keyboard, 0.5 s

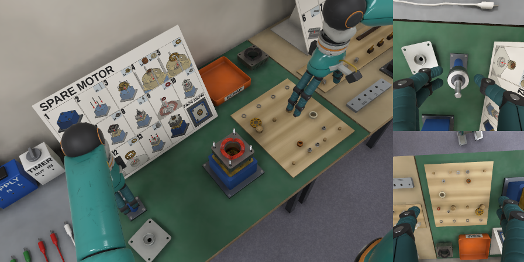R 228 605 501, -1 100 0, -82 0 -58, 126, tips 0 -75 145, 12 74 147, -12 74 147. L -254 680 293, 0 100 -1, -57 1 82, 52, tips 0 35 146, 12 -34 147, -12 -34 147. Base. Camera 778, -9 82 56, 99 11 0

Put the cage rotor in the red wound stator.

L> x18 thumb 0 -8 0 index 0 8 0 middle 0 8 0
